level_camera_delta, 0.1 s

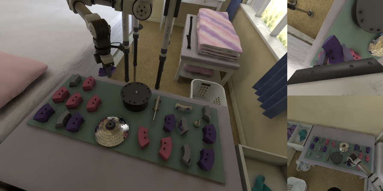R -160 471 547, 0 100 0, 53 0 -85, 42. Base. Camera 604, 5 76 64, 100 -7 0

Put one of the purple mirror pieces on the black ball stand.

R519486476500514500497
